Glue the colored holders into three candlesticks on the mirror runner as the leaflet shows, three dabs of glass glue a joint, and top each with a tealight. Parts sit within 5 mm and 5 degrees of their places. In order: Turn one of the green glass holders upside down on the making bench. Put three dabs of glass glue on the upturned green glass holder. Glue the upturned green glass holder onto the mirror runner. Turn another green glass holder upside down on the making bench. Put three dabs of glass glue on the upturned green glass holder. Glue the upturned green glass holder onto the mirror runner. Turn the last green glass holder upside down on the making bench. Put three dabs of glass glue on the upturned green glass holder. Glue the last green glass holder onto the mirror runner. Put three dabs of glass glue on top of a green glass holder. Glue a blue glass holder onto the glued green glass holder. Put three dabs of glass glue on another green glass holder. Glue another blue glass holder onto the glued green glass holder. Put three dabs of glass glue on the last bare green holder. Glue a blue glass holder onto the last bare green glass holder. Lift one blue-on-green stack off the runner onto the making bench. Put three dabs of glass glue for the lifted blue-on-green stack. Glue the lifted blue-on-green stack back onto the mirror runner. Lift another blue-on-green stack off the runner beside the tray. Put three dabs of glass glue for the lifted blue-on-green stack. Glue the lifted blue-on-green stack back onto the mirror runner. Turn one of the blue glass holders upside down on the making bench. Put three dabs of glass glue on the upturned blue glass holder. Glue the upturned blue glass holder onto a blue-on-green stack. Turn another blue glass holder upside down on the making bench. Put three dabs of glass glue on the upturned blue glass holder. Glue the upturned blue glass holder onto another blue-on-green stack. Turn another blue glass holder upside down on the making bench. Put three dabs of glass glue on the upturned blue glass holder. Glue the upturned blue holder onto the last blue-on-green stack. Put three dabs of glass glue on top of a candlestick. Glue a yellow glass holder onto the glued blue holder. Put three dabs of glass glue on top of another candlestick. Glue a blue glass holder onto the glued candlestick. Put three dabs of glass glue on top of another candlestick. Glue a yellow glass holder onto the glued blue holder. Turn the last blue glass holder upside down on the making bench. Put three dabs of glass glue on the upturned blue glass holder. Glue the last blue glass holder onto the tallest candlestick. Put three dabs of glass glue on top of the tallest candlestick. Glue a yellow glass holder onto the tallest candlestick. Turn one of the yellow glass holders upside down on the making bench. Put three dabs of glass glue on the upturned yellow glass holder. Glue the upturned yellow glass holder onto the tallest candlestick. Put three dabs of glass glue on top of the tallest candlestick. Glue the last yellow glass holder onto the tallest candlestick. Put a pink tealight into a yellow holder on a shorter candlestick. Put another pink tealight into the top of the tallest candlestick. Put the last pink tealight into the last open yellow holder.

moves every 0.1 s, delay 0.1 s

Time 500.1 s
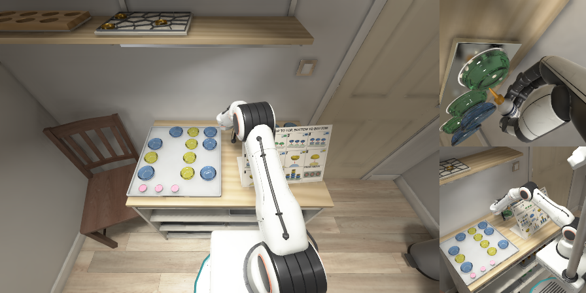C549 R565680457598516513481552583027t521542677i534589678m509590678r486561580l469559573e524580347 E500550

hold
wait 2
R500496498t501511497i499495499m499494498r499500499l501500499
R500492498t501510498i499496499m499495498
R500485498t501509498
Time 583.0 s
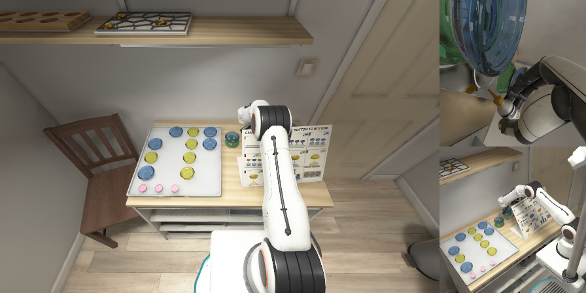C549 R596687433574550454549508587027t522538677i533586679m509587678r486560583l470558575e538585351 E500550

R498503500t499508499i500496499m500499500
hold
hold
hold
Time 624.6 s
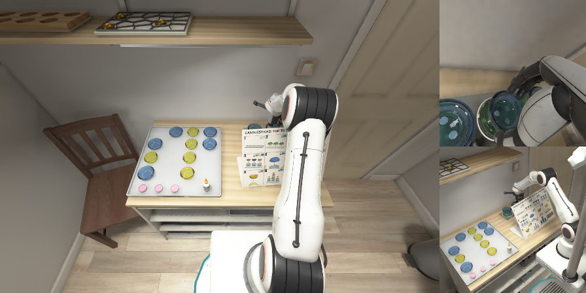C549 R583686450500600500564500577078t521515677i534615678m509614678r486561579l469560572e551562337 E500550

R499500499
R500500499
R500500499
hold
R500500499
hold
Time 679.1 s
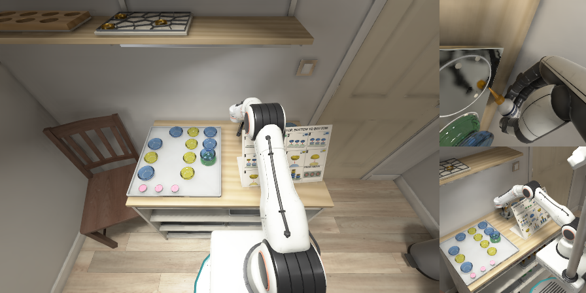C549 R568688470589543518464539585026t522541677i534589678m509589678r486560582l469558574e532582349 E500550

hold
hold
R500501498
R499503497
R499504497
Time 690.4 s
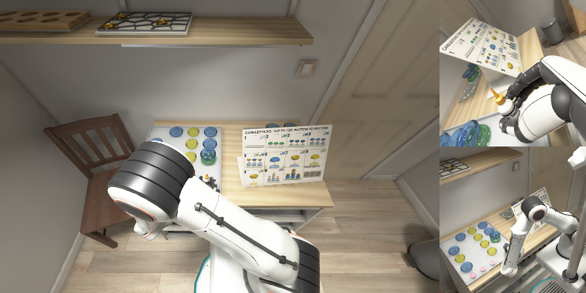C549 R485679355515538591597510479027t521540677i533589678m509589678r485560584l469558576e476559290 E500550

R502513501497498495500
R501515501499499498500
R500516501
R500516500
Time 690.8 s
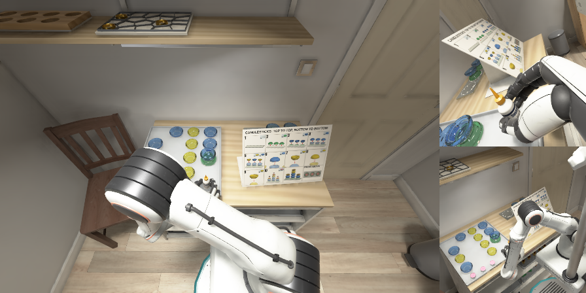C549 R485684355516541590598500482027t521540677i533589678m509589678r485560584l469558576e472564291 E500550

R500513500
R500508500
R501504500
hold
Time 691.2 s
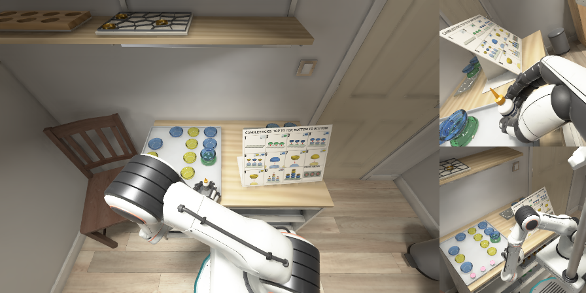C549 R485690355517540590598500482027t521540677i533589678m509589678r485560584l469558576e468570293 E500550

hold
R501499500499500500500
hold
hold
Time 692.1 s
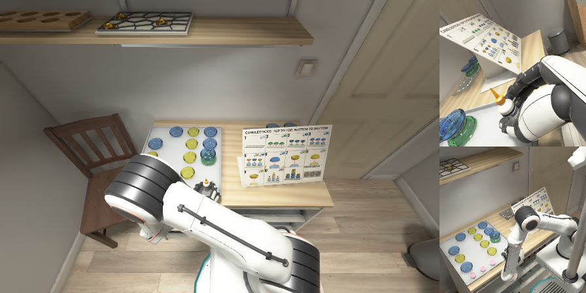C549 R485691355516541590598499482027t521540677i533589678m509589678r485560584l469558576e468570293 E500550

R502502499
R501499500
hold
hold
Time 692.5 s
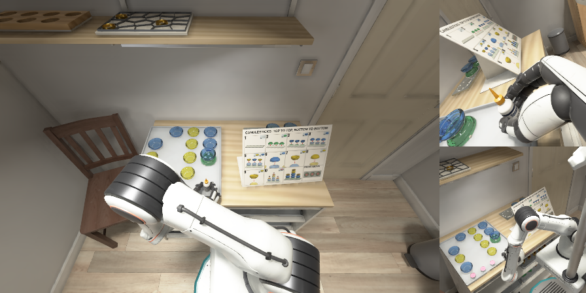C549 R485691355516541590598499482027t522540677i533588678m509589678r485560584l469558576e468570293 E500550

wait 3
Rt500503499i500499499m500498499
Rt499500500i500499500m500499500
Rt500499500i500501500m500501500
Rt500499500i500502500m500502500
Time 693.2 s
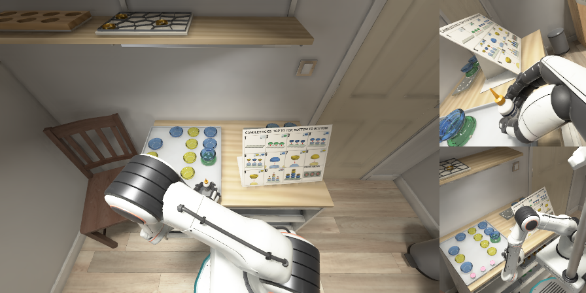C549 R485691355516541590598499482028t522540677i533589678m509590678r485560584l469558576e468570293 E500550

Rt500498500i500503500m500503500
Rt500497500i500503500m500503500
Rt500493500i500509500m500508500r500500503l500499502
Rt500489500i500514500m500513500r500501504l501497504
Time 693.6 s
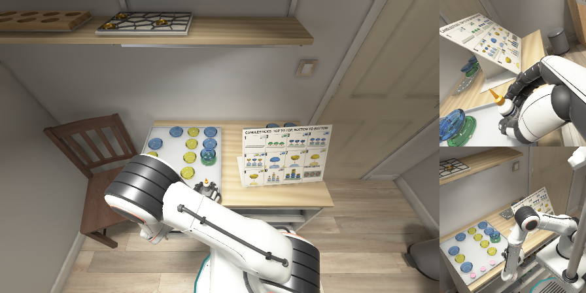C549 R485691355516541590598499482034t521537677i533592678m509593678r485560584l469558576e468570293 E500550

Rt500487499i500516500m500515499r500501505l501497504
Rt500492499r500500503l501498504
Rm500505500r500500503
Rr500499502l501500502
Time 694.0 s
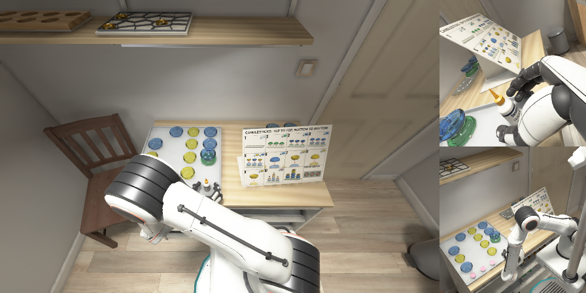C549 R485691355516541590598499482063t521524676i533609678m509609677r485560589l470554580e468570293 E500550

Rr500499502l501501502
hold
Rr500499501l500501502
Rr500499501
Rr500499501
Rr500499501
Rr500499501
Rr500499501
hold
R500498499t500494500i500506500m500505500
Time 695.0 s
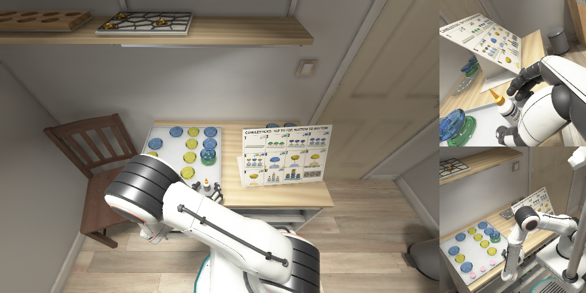C549 R485691355516541590598499482065t521523676i533610678m509610678r486557593l470555584e468570293 E500550

R500496496t500488500i500511500m500511500
R500492491t500485500i500514500m500515500
R499488485i500510500m500510500
R497485481
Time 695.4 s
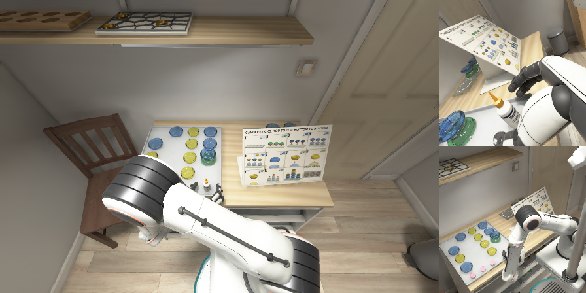C549 R485689352516541590598499482091t521510676i533623678m509623678r486557594l470555584e469569291 E500550

R496484479501501500500
R495486481502503502500
R494489485504506505500
R494492489505509508500
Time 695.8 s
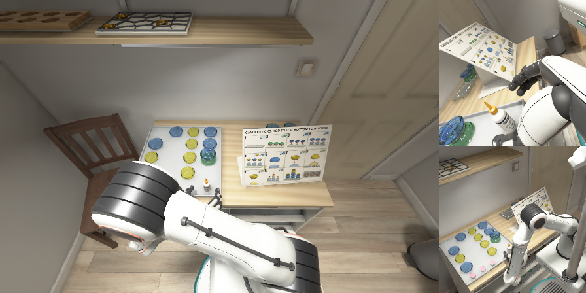C549 R483683344518540590598502480096t521507676i534625678m509625678r486557594l470555584e470563285 E500550

R493495493506511510500
R493496495507513511500
R493496496507513511500
R493497496507512510500
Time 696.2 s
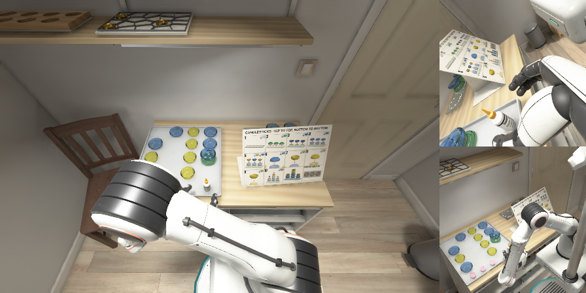C549 R480680341528535589591519464097t521507676i533625678m509625678r486557594l470555584e471562284 E500550

R493497496507512510500
R492496496507512511500
R492496496507511511500
R492496497508511511500
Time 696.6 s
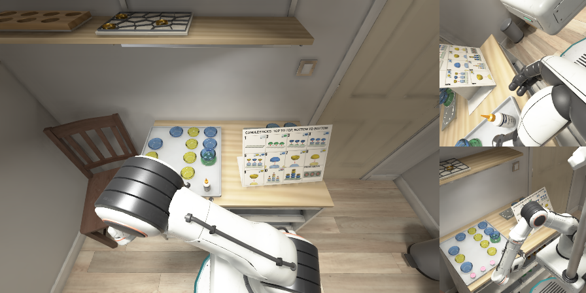C549 R477679339539530587579537451097t521507676i533625678m509625678r486557594l470555584e472561286 E500550

R492495498508511510500
R491494499508511511500
R491494500509511511500
R490494501509511511500
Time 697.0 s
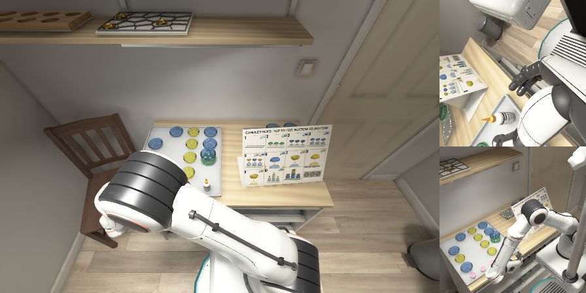C549 R473676337549526583563555445097t521507676i533625678m509625678r486557594l470555584e474560287 E500550

R491494501509510510500
R492493502510509510500
R493492504511509510500
R493491506511509510500
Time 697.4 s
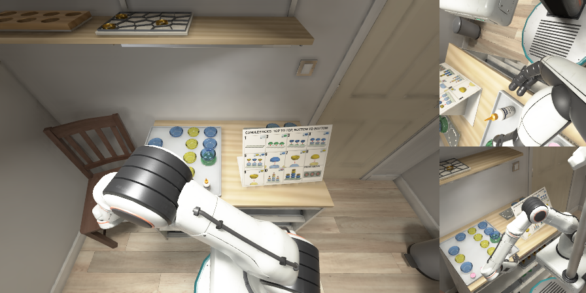C549 R469673338558522578544572447097t521507676i533625678m509625678r486557594l470555584e476558288 E500550

R494491507511508510500
R495492507511508511500
R496492507512507510500
R496491509512506510500
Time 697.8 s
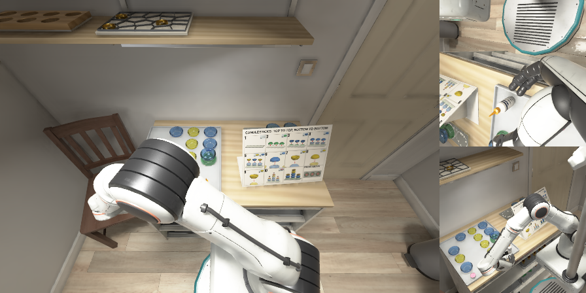C549 R467670341565519573525586456097t521507676i533625678m509625678r486557594l470555584e479555289 E500550

R496491510512506510500
R496491511513506510500
R497492512513506510500
R497491513513506511500
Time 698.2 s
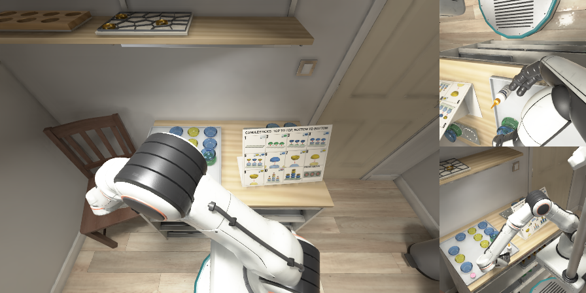C549 R465666345570514570508596473097t521507676i533625678m509625678r486557594l470555584e482552289 E500550

R498491513512505511500
R498491513513504511500
R499492513513504511500
R499493513512504511500
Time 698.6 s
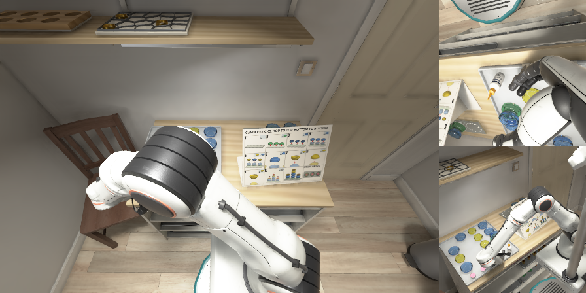C549 R464662351574513566490599492097t521507676i533625678m509625678r486557594l470555584e486549289 E500550

R499492513512504512500
R500492513512504512500
R500493514512504512500
R499494514511504512500
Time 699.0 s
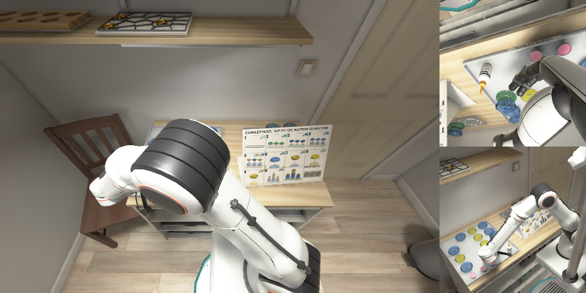C549 R463659357576514563472595512097t521507676i533625678m509625678r486557594l470555584e490546288 E500550

R499494513510504513500
R499493513510504513500
R500494512510504513500
R501496511509504513500
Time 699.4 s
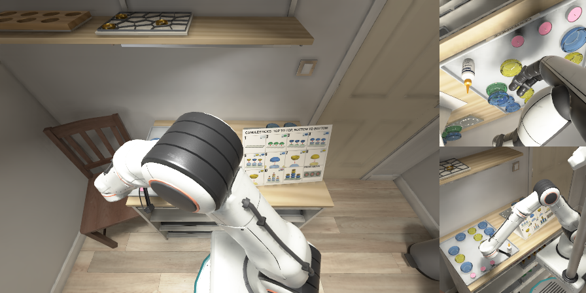C549 R463657363578520560456585529097t521507676i533625678m509625678r486557594l470555584e494543288 E500550

R501496510508503512500
R501497508506503509500
R500498505504502505500
R500498502
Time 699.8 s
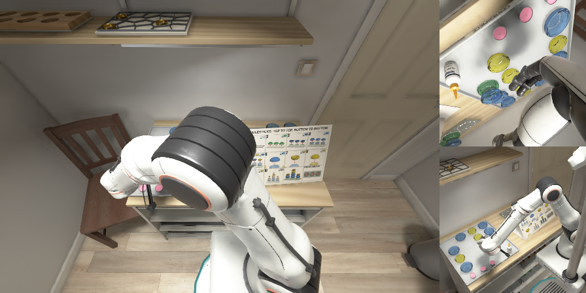C549 R463656367578526558446573540097t521507676i533625678m509625678r486557594l470555584e497541288 E500550

R501499500501499501500
hold
R501499499500500500500
hold
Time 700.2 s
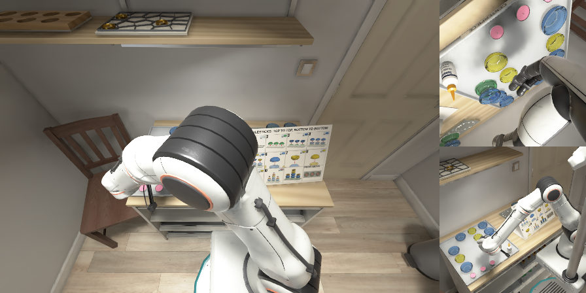C549 R462656367577526558444572541097t521507676i533625678m509625678r486557594l470555584e498540288 E500550

hold
R502500501501501502500
R502500502502502504500
R502499504503503507500
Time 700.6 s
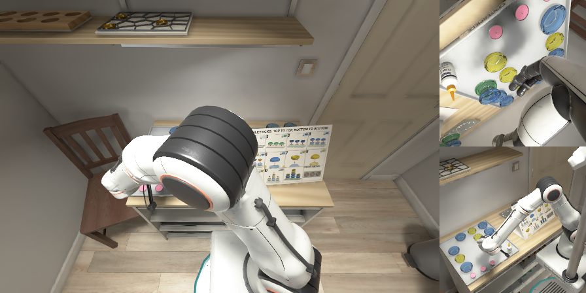C549 R463656368577527557444571543097t521507676i533625678m509625678r486557594l470555584e498540288 E500550

R502498506504504510500
R503498508505506512500
R503499509505507514500
R503500509505507515500
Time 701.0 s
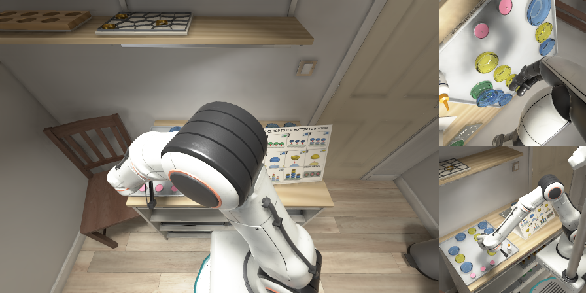C549 R463656370577536553437558552097t521507676i533625678m509625678r486557594l470555584e500539288 E500550

R504500508505508514500
R505500508505509514500
R505501508504509514500
R505501509504509514500
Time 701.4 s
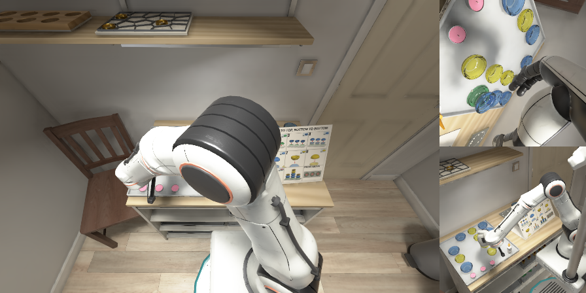C549 R464657374574549546434540564097t521507676i533625678m509625678r486557594l470555584e504538289 E500550

R505501509504510513500
R505502508503510513500
R506502508503511513500
R507502508502511512500
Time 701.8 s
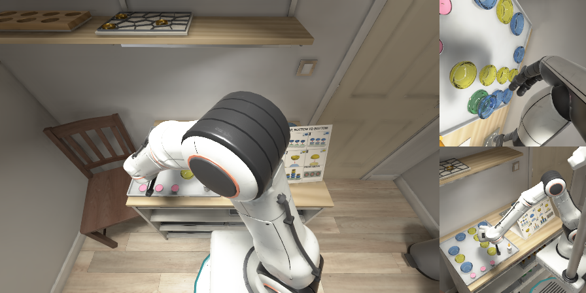C549 R466659377569561538439523576097t521507676i533625678m509625678r486557594l470555584e506537290 E500550

R507503508502512512500
R507503508502512512500
R507502508502512511500
R507501508503513511500
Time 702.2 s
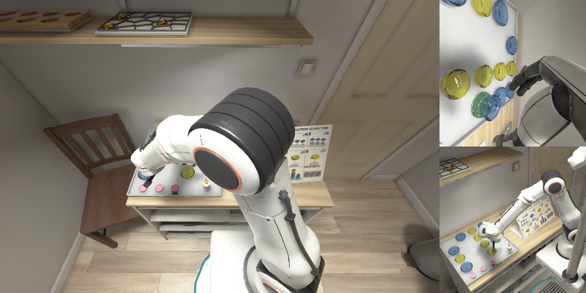C549 R468661380563573527451511586097t521507676i533625678m509625678r486557594l470555584e507537292 E500550

R508502508503513511500
R508502508502513510500
R508502508502513510500
R509502509502513510500
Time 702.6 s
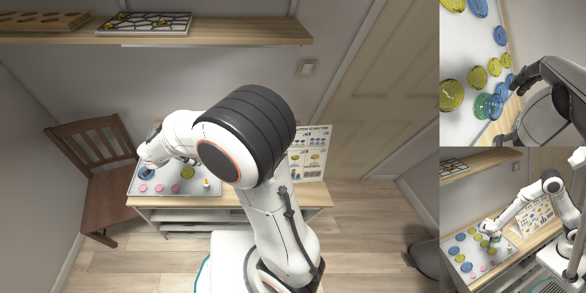C549 R471663384555582517469501595097t521507676i533625678m509625678r486557594l470555584e508537294 E500550

R509502509502513510500
R509502509502514510500
R508502509502514509500
R509502509502514509500
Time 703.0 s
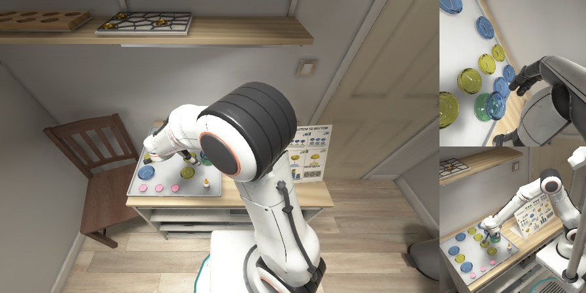C549 R474665387544589509490495599097t521507676i533625678m509625678r486557594l470555584e509538296 E500550

R509502508502515509500
R509502508502515509500
R509501509502514508500
R510501509502514508500
